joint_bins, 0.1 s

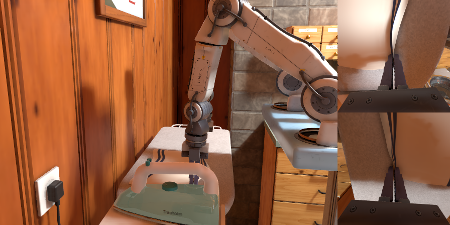R joints 12 43 131 -2 5 81, 594 -250 893, 2 -1 -100, 100 0 2, 3. L joints -24 45 125 1 9 113, 600 44 893, 3 -1 -100, -100 0 -3, 3. Torso joints 807. Camera 527 915 1319, 17 -96 -21, -98 -17 0

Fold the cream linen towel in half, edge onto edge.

127 122 128 129 134 127 19 128 123 127 128 133 128 17 128
